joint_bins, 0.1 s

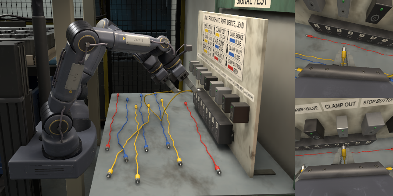R joints -19 23 6 86 -46 48 41, 596 -116 195, 64 0 -77, 0 -100 0, 14. L joints -9 29 35 97 -72 63 79, 537 50 149, 63 10 -77, 15 -99 0, 14. Torso joints 379. Base. Camera 361 -1406 532, 4 96 -28, 100 -4 0

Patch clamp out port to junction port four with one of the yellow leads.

128 128 128 128 128 128 128 0 131 135 125 131 120 118 131 0 127 128 128 128
